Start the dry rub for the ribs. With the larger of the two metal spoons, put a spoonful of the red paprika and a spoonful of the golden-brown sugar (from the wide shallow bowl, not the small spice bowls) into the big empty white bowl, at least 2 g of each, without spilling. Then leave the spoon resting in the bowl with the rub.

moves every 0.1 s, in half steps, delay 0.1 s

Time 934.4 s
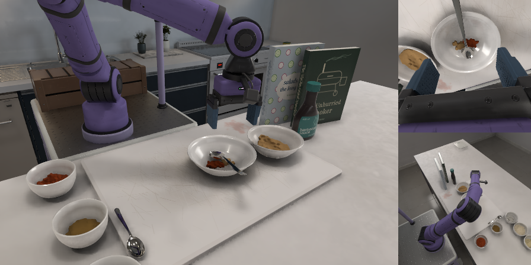C527 R520569396496600499406496467094e422491406

R502478499
R500490500
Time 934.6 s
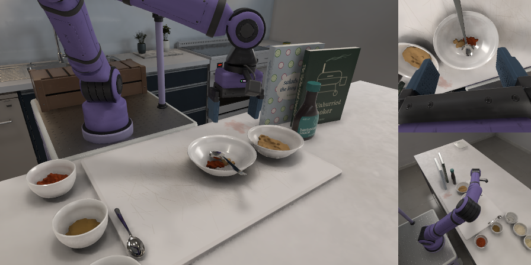C527 R521566396496600499405496468094e422490407

hold
hold
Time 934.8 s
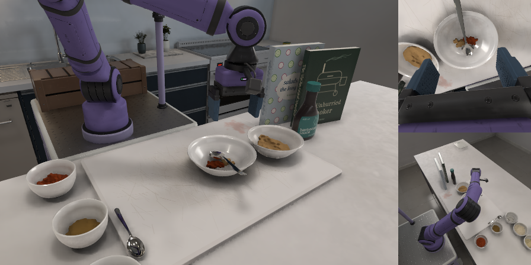C527 R521565395496600499406496467094e422489408

hold
hold
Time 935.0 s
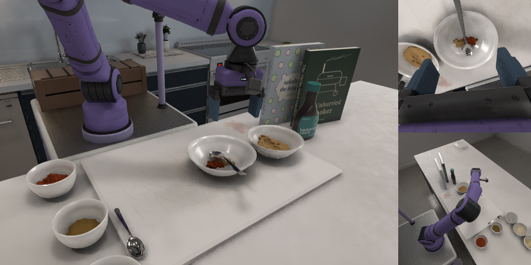C527 R521565395496600499406496467094e422490408

hold
R500498503
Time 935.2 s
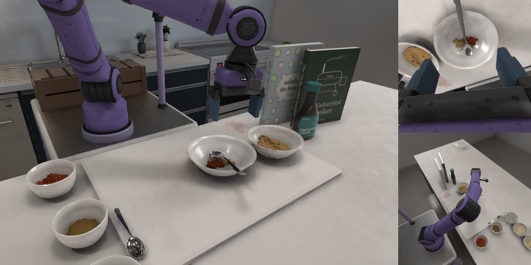C527 R521565395496600499406496467094e422490408

hold
hold
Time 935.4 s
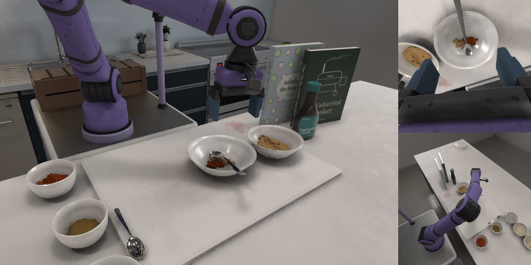C527 R521565396496600499406496467094e422490408

R500498503
done
